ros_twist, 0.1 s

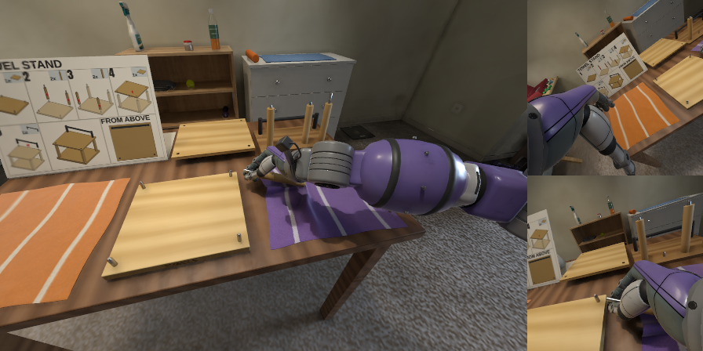R 600 -57 40, 21 73 -65, 96 -27 1, 0, tips 14 41 123, 20 50 125, 5 50 124, -12 53 121. L 343 422 292, 0 0 -100, -100 0 0, 96, tips 15 12 123, 21 -106 124, 4 -106 125, -13 -107 122. Base. Head -12 40. Camera 227 -18 349, 75 -16 -64, -21 -98 0

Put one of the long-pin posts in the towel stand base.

right_twist: {linear: {x: 0.005, y: -0.002, z: -0.021}, angular: {x: -0.41, y: 0.11, z: -0.01}}
right_gripper: {position: 0.000}
right_thumb: {thumb_x: 0.000, thumb_y: 0.000, thumb_z: 0.000}
right_index: {index_x: 0.000, index_y: 0.000, index_z: 0.000}
right_middle: {middle_x: 0.000, middle_y: 0.000, middle_z: 0.000}
right_ring: {ring_x: 0.000, ring_y: 0.000, ring_z: 0.000}
left_twist: {linear: {x: 0.000, y: 0.000, z: 0.000}, angular: {x: 0.00, y: 0.00, z: 0.00}}
left_gripper: {position: 0.096}
left_thumb: {thumb_x: 0.000, thumb_y: 0.000, thumb_z: 0.000}
left_index: {index_x: 0.000, index_y: 0.000, index_z: 0.000}
left_middle: {middle_x: 0.000, middle_y: 0.000, middle_z: 0.000}
left_ring: {ring_x: 0.000, ring_y: 0.000, ring_z: 0.000}
cmd_vel: {linear: {x: 0.000, y: 0.000}, angular: {z: 0.00}}
head: {pan: 0.00, tilt: 0.00}
